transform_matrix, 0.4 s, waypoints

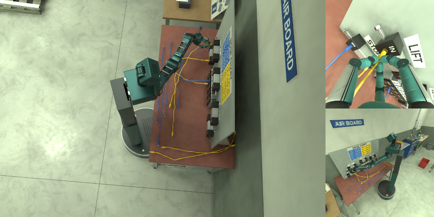R 672 390 235, 79 -30 -54, -6 -91 42, 7, tips 0 -12 152, 9 5 152, -10 6 152. Base. Camera -69 -609 2122, 11 28 -95, 96 -28 3
matrix: 0.614 -0.063 0.786 0.672 0.295 -0.906 -0.304 0.390 0.732 0.419 -0.538 0.235; gripper: 0.007; thumb: 0.000 -0.012 0.152; index: 0.009 0.005 0.152; middle: -0.010 0.006 0.152
base: 0.000 0.000 0.000

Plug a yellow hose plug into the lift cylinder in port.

matrix: 0.616 -0.064 0.785 0.679 0.294 -0.906 -0.305 0.387 0.730 0.419 -0.539 0.233; gripper: 0.000; thumb: 0.000 -0.008 0.150; index: 0.005 0.003 0.150; middle: -0.005 0.003 0.150
base: 0.000 0.000 -0.001
